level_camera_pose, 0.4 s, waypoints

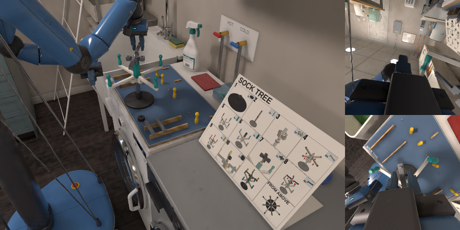R -150 474 1090, 1 97 24, 100 0 -6, 26. L -328 552 927, 28 0 -96, 96 0 28, 0. Base. Camera 1570, 0 62 79, 100 0 0
R463619523501597524600500494026 L418638482528500404596500528000 B500500500

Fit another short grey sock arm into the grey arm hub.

R464612522503597526600499492026 L418637478524506403597490524000
